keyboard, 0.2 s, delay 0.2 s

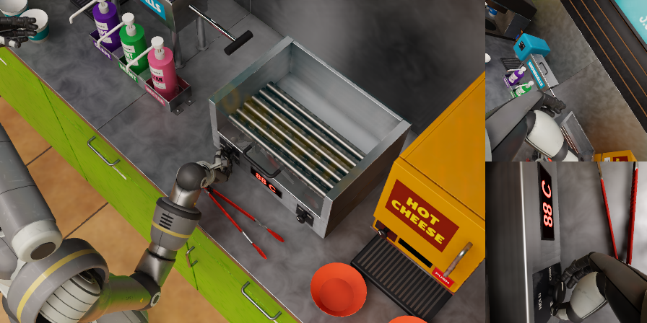R -71 1503 884, 18 27 95, 31 90 -32, 31, tips 12 16 105, 19 61 106, 3 60 105, -10 54 102, -22 56 92. L -431 918 818, 99 9 -6, -2 -41 -91, 81, tips 13 10 103, 18 -89 104, 3 -89 105, -11 -90 102, -24 -88 86. Camera 2446, -1 87 50, 100 1 0

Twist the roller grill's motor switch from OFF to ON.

R> d1 r14 s17 k5 l5 z18 index 0 -1 1 ring 0 6 0 little 0 4 0
